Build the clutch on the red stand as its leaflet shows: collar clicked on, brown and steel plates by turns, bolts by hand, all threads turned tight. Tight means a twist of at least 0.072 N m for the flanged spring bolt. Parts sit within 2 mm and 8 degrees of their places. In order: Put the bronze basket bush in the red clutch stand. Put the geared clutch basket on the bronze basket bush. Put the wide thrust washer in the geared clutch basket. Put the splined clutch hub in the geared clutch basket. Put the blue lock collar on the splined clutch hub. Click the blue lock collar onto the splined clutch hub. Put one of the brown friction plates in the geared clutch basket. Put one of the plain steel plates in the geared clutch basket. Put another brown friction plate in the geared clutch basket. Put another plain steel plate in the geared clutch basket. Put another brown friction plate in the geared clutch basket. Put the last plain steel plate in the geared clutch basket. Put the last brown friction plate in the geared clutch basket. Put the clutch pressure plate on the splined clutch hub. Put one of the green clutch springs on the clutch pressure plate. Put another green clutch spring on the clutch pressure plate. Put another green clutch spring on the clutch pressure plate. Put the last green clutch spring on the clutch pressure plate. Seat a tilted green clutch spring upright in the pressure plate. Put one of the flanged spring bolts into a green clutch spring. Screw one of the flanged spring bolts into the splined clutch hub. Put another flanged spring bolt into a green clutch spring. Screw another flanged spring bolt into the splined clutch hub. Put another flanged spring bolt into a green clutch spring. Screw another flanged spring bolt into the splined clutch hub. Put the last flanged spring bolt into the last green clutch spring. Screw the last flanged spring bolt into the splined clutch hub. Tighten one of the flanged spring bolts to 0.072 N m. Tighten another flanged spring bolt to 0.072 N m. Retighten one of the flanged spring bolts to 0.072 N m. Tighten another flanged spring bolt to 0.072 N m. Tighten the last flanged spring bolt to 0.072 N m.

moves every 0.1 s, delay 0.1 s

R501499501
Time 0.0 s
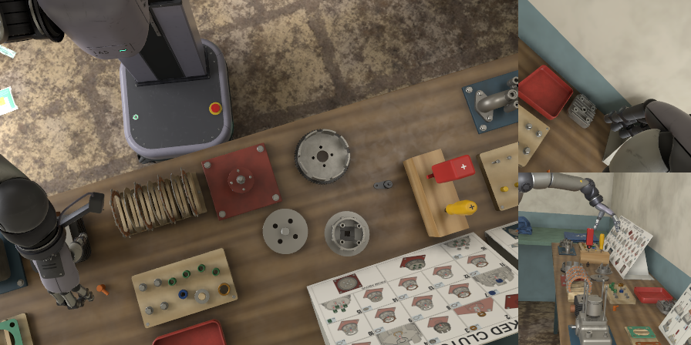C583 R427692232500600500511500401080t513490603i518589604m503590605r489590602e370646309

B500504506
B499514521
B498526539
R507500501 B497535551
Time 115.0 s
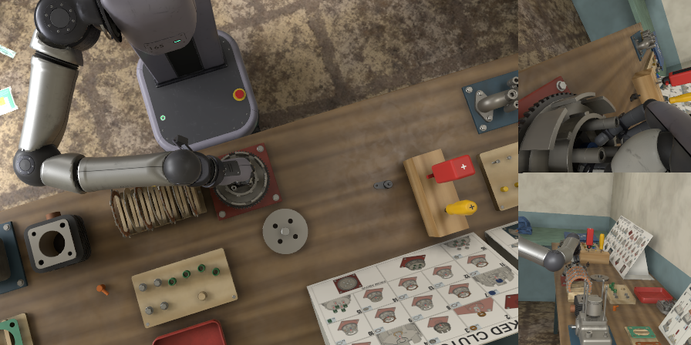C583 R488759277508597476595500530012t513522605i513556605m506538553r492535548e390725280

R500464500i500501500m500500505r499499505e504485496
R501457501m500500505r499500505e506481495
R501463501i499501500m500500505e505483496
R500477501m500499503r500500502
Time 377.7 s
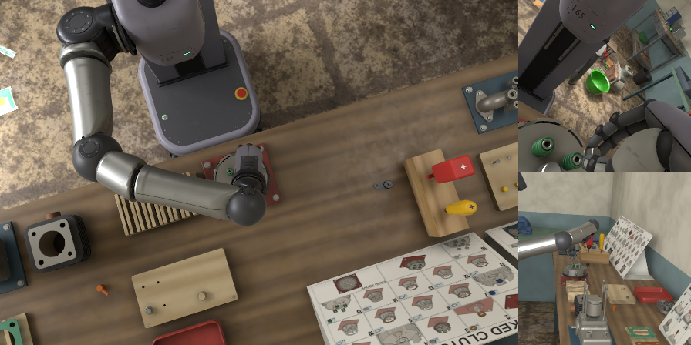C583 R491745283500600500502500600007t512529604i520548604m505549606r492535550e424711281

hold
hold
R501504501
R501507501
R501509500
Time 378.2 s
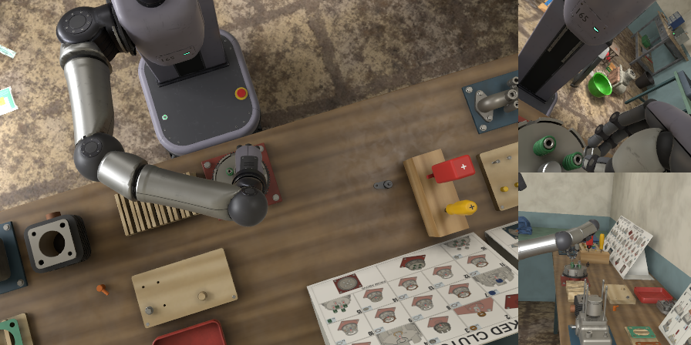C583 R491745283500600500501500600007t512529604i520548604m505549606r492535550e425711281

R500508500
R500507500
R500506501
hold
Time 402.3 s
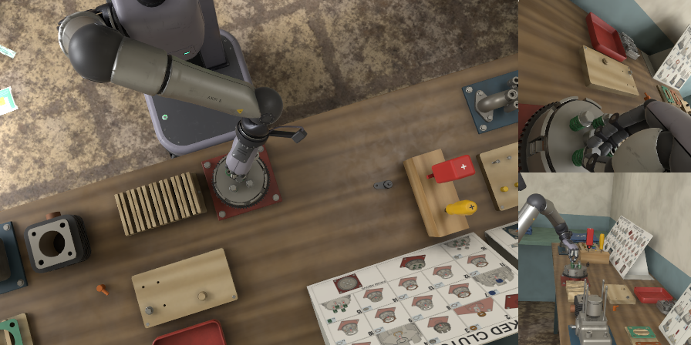C583 R491750282500600501440501420005t513530604i520547605m504549606r491536547e436673317

R500500501500539500500t501500500i500499500m500499500e518519487
R500500501500507500500t500498500i500501500m500501500e499508486
R499500501500473500500t500497500i500503500m500503500e481495490
R499500501500447500500t500496500i500504500m500504500
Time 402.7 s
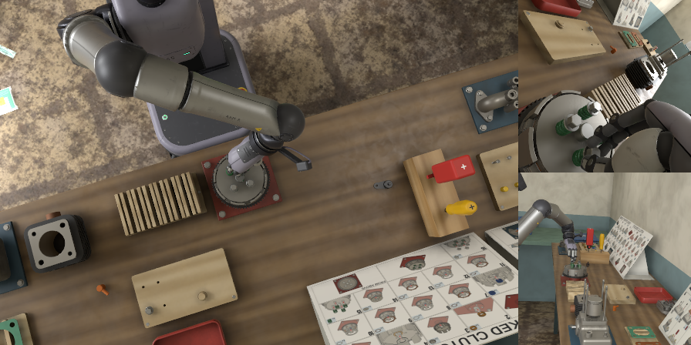C583 R491750282500600500415501448008t514528604i520547605m504550606r491536547e444680313

R500500501499434500500i500504500m500504500e456483494
R500499501499430500500
R500499501500430500500i500503500m500502500r500500501e444492484
R500499501500430500500r500499504
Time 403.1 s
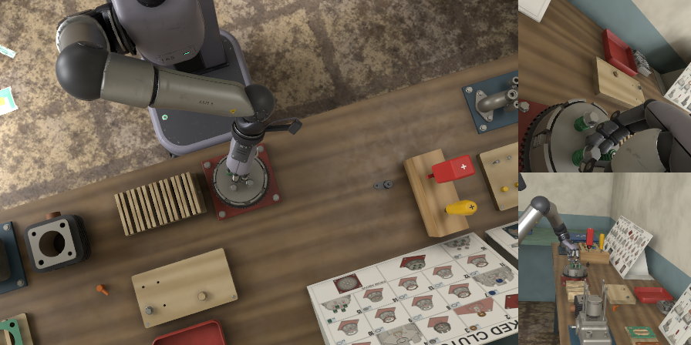C583 R491750282500600500474500404015t513525604i520551605m504554606r491536547e431675310

R500499501500430500500t499500500i500502500m501500500r501498506
R500499501500430500500r501498506
R500500501500430500500r500499505
R500500500500432499500r500500503e449539467
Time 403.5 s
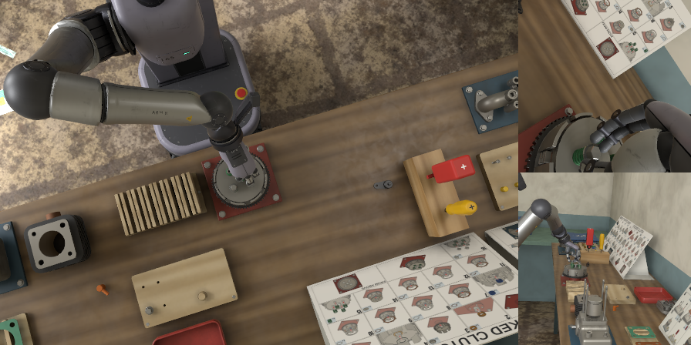C583 R491750283499600501554501416017t513525604i520554605m505554606r492533553e411676303

R500500500500436499500
R501499499500440499500
R501499499500441499500e484557466
R501500499500440499500
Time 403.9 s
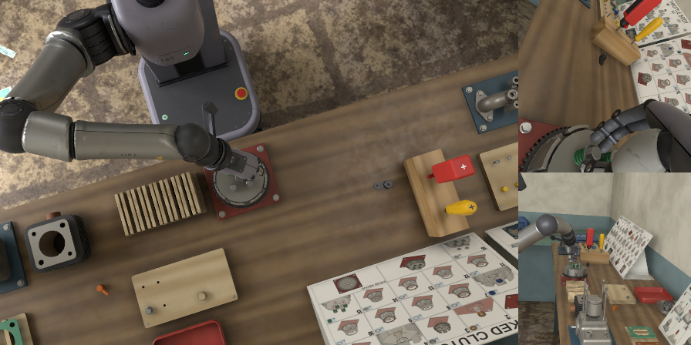C583 R491750283499600501597501476017t513525604i520554605m505554606r492534555e396690291

R500500499500436499500
R500500500500433499500
R501500501500430499500e540537482
R501500501500429499500
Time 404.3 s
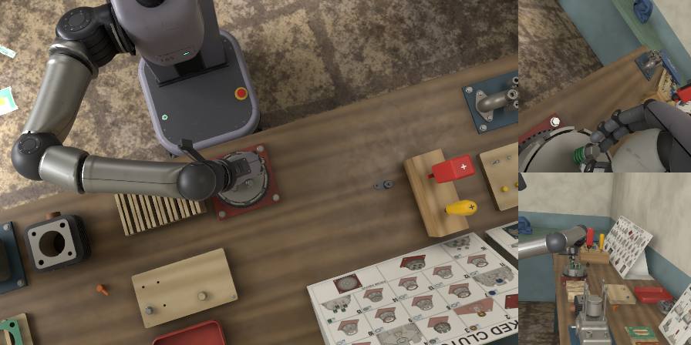C583 R491750282499600500587501549017t513525604i520554605m505554606r492534555e398708281

R501500501500429500500
R501499502500430500500t500502500i500498500m500497499e561512501
R501499502500445500500t500505500i500495500m500494499
R501499502500466500500m500494500
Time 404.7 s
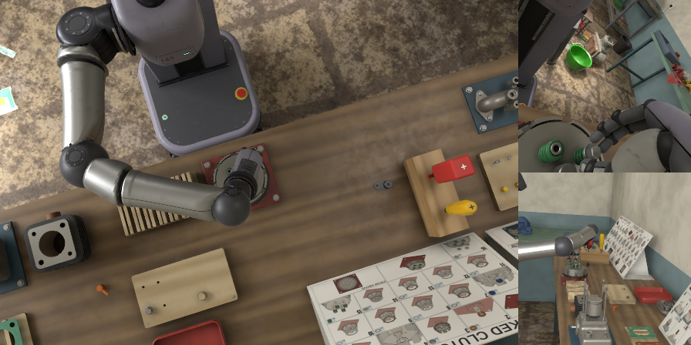C583 R491750282500600500522500597015t513525604i520553605m505553605r492534555e417715279

R500499501499484501500t500504500i500495500m500495500
Rt500499500i500495500m500501500
Ri500496500m500501499
Rt500506498i499498499m500496498
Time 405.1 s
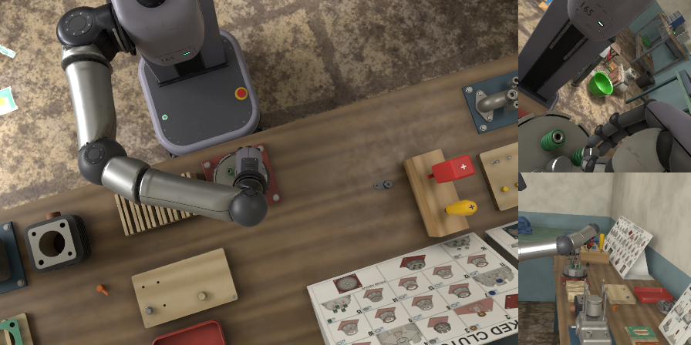C583 R491750282500600500501500600009t513527605i520548606m505550606r492534555e425716280

Rt501511497i499497498m500493498r500500498
Rt501510497
R501500500500509500500t501510497m499493497r500500497
R500500500499530500500i499497499
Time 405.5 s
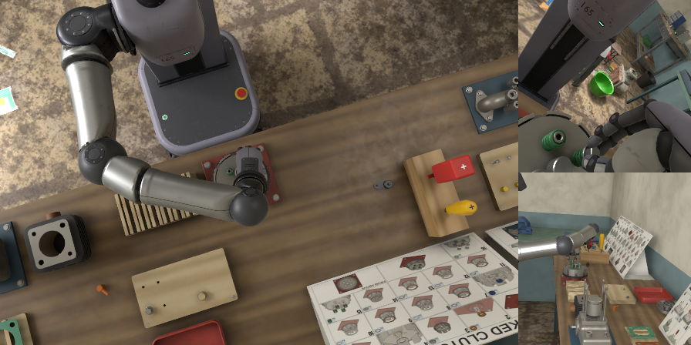C583 R491750282500600500501500600006t513529604i520547605m506550606r492534554e425716280

R500500500499551500500m499493497r500500498e454497495
R499500500500564500500m500492497r500500498
R500500500500569499500t501511496i499496498r500500498
R500500500500571499500t501512496i499495498m500491496r500500498
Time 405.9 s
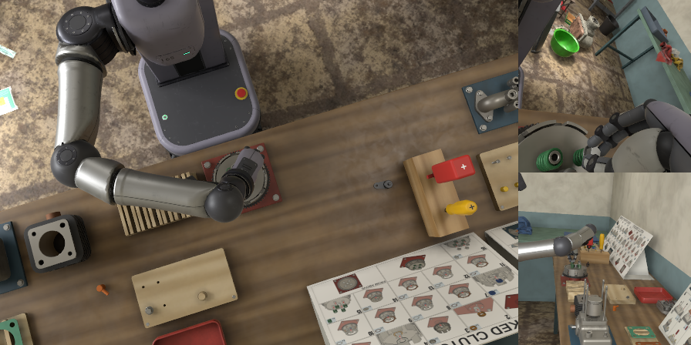C583 R491750282499600499556501583006t513529604i520547605m505550606r492534551e413715279

R500500501500570499500t500513496r500500498e454469516
R499500501501568499500r500501498
R500500501501565498500
R500500501501562498500r500501499
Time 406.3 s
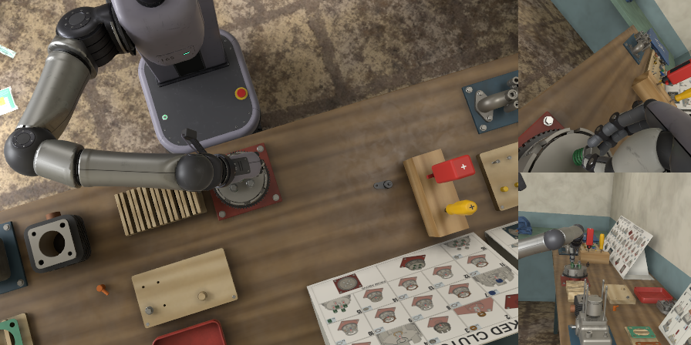C583 R491750282498600500599502515006t513530604i520547605m506550606r492534549e397704283

R500500501500560499500
R500500501500561500500
R500500501500562500500r500501499e540446544
R500500501500565500500
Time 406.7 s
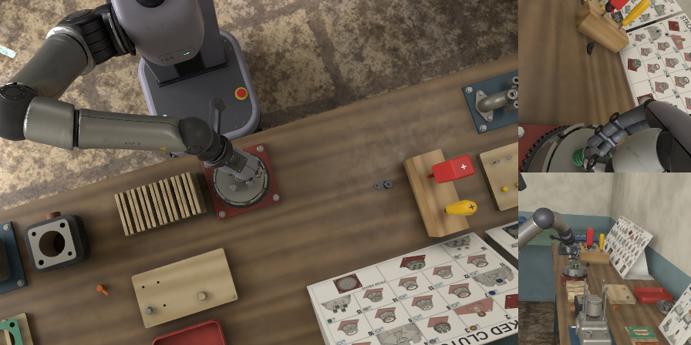C583 R491750282499600501584501446006t513530604i520547605m506550606r492535548e399684296

R500500500499568500500e555469539
R500500500499570500500
R500500500499571500500
R500500500499571500500e561500524
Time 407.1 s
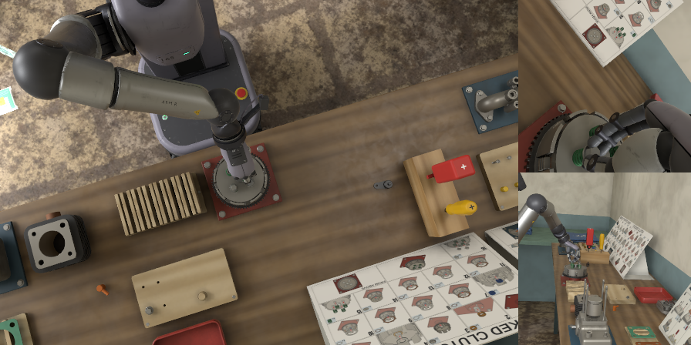C583 R491750282500600501520501402006t512530604i520547605m506550606r492536547e416671310

R500501501499570501500
R501501501500570501500i499496499m499490495e552518505
R501501501500570500500e545525496
R500500501500557500500t500507498i500498499m499495498e532525488
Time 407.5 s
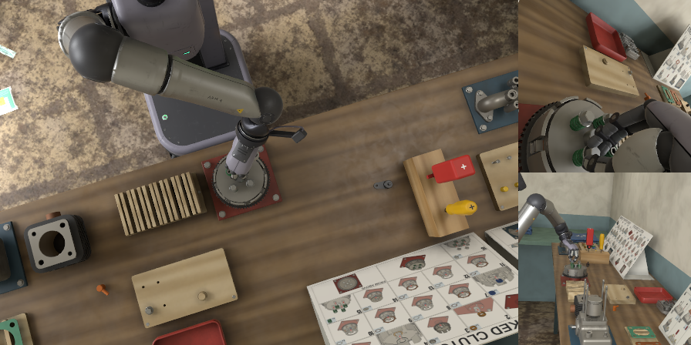C583 R491750282501600500440501420006t512530604i520547605m506550606r492536547e436673317

R500500501500535501500t501500500i500500499m500499500
Rt501498500i500502500m500501500
Rt502497500i500504500m500503500
Rt501496500i500504501m500504500
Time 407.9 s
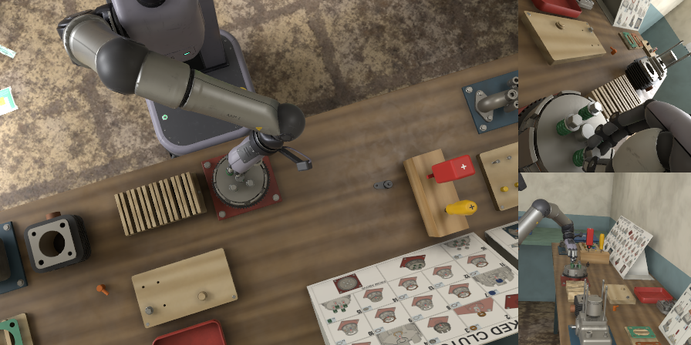C583 R491750282500600500413500451009t511528605i520548605m506550606r492536547e445679314

R500500501t501495500i500506500m500506500r500499502
Rt501497500m500504499r500499504
Ri500504500r500498505
Rr500499505
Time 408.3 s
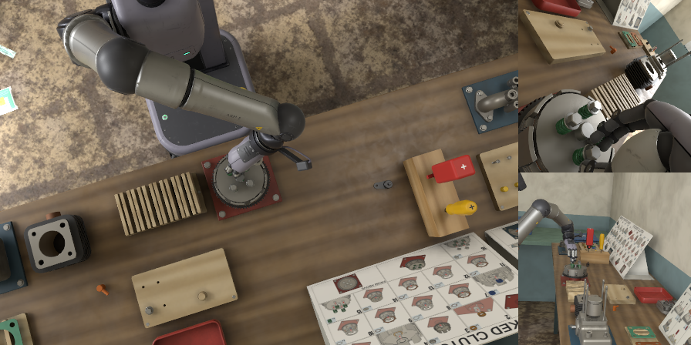C583 R491750283500600500413500451019t513523604i520554605m506556605r492535550e445679314

Rr500499504
R500493500r500500503
R500482500m500499500
R500477500500489499500r500500501
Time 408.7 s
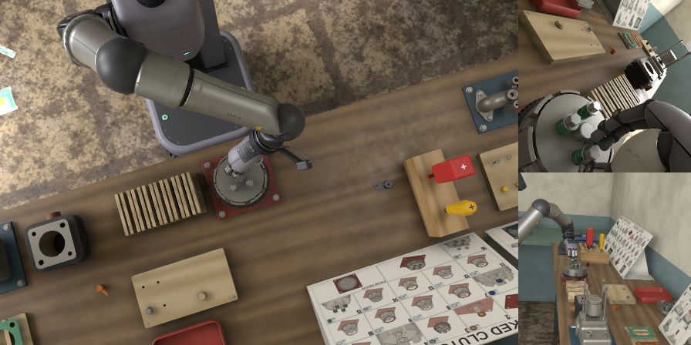C583 R491749282500600500413500451020t513523604i520555605m506556605r492534555e445679314

R500483500500470499500e477485503
R499492501500453500500e467483500
R499497501499444500500e460484496
R500499501499441500500
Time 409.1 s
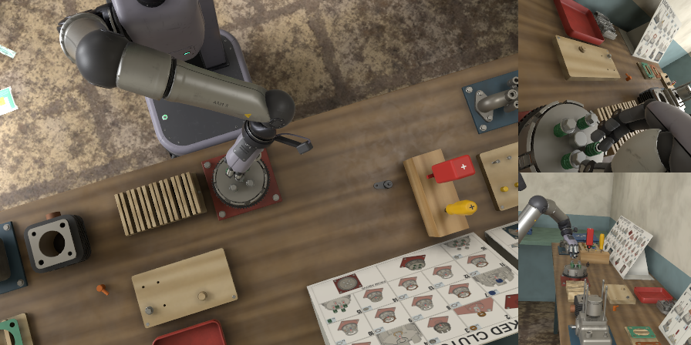C583 R491744282500600501436501423019t513523604i520555605m506555605r492534555e438675315

R501499501500440500500e452491488
R500500501500440500500
R500500501500440500500e446505477
R500500501500440500500
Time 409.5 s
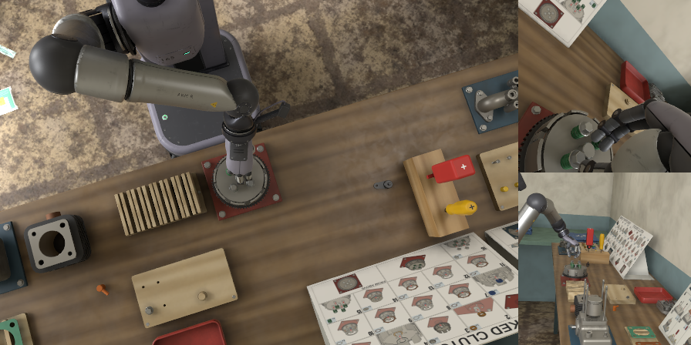C583 R491744282500600501502501400019t513523604i520555605m506555605r492534555e422671312

R500499501500440500500
R500499500499451500500e457522474
R500499500499470499500
hold
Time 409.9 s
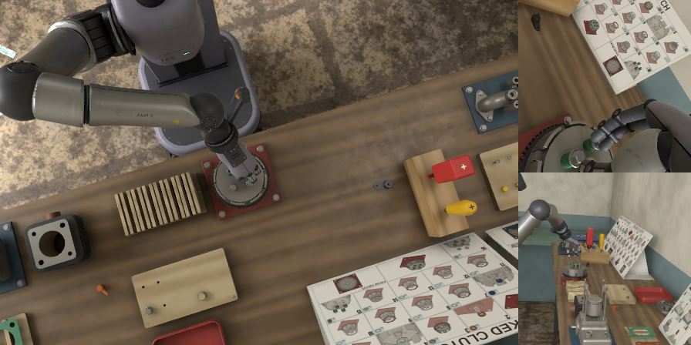C583 R491744282500600500563500422019t513523604i520555605m506555605r492534555e405676302

hold
hold
hold
R488504483500499501500
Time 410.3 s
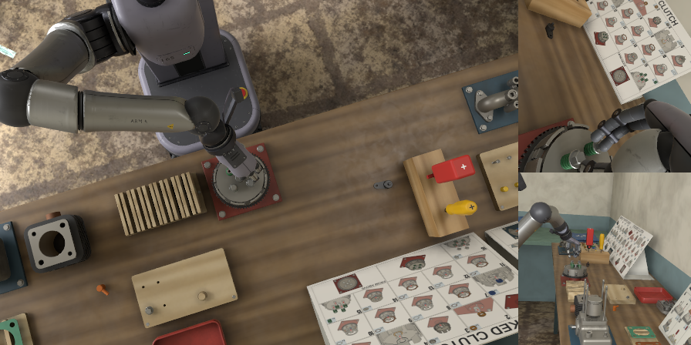C583 R491744282500600500567500426019t513523604i520555605m506555605r492534555e402679300

R476508466
R466511452
R463512449500499500500
R463512449500498500500e467526488
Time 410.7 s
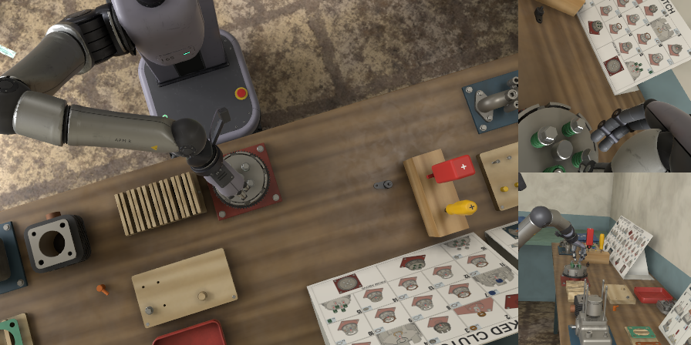C583 R483746271500600500568500427019t513523604i520555605m506555605r492534555e396682298

R464511450e469527489
R463511449500498500500
R463511449
R463511449
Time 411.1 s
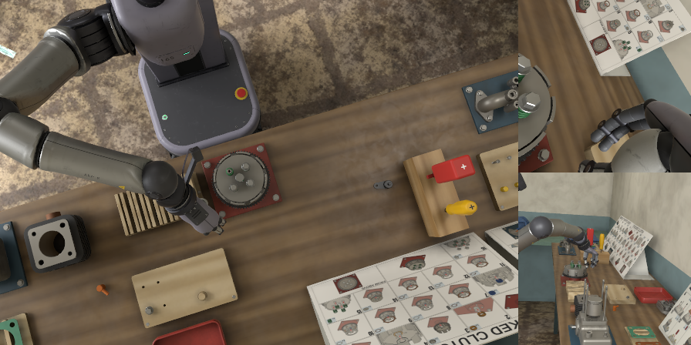C583 R471750253500600501570500429019t513523604i520555605m506555605r492534555e386691294

R464510450500499500500
R464509449500498501500
R464509449e492525491
R463509449499498500500
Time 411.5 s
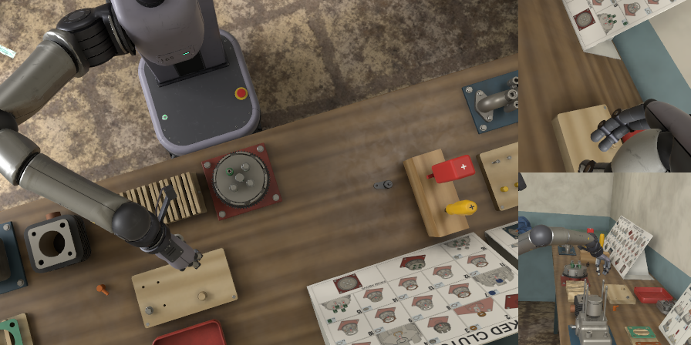C583 R459754235500600501571501430019t513523604i520555605m506555605r492534555e380699292

R464510450
R463511450499499500500
R464512450499498501500
R464513450
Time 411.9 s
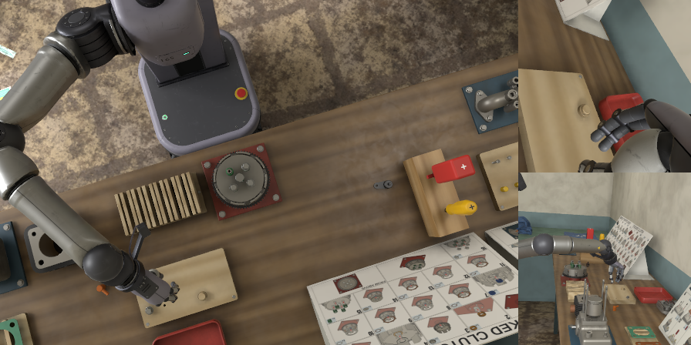C583 R446758217500600501572501431019t513523604i520555605m506555605r492534555e379707288

R466513453
R476510467499499500500
hold
hold
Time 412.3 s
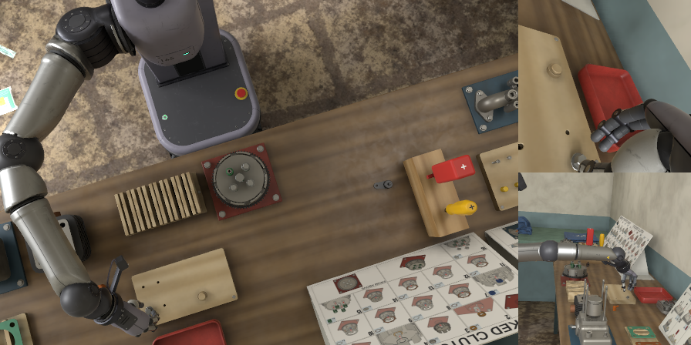C583 R436762202500600501574501433019t513523604i520555605m506555605r492534555e385714283

hold
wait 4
R500498501
hold
hold
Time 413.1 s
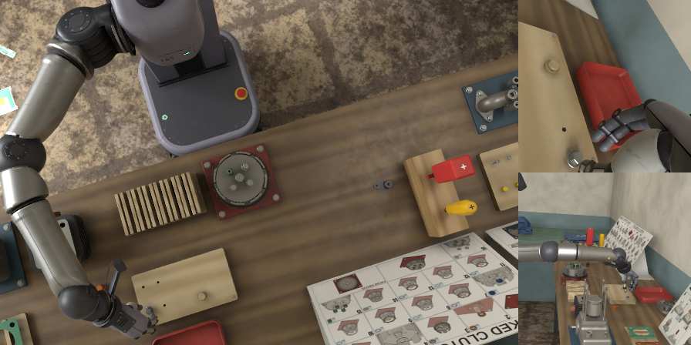C583 R435762201500600500574500433019t513523604i520555605m506555605r492534555e386715283

R501508500
R502517500
R502521500
R501518500
R501510501
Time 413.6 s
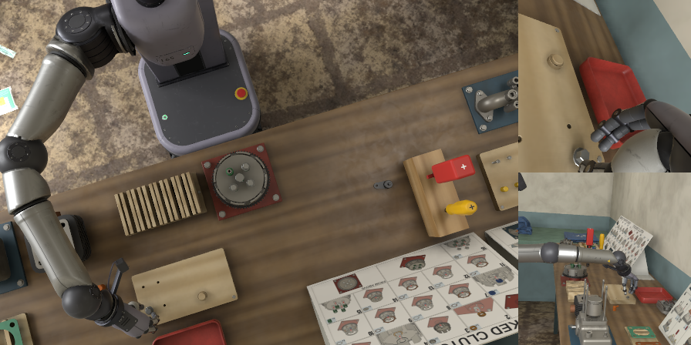C583 R436767201500600500574500433019t513523604i520555605m506555605r492534555e386717282

R500504501
hold
Rt500504500i500497500m500497500
R501499501t500505500i500496500m500496500
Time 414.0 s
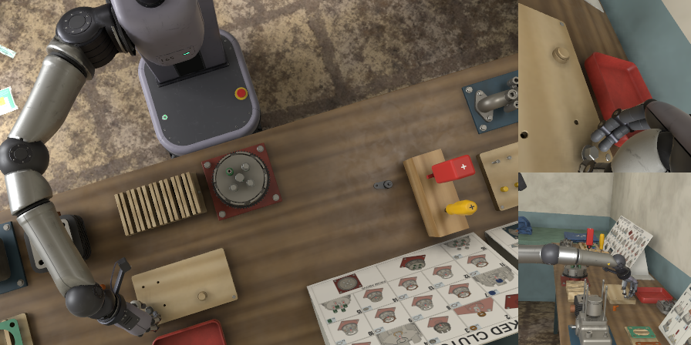C583 R436770201500600500574500433019t513523604i520555605m506555605r492534555e386718282

Ri500496500m500496500
Rt500504500i500496500m500496500
Rt500504500i500496500m500496500
Rt500504500i500496500m500496500
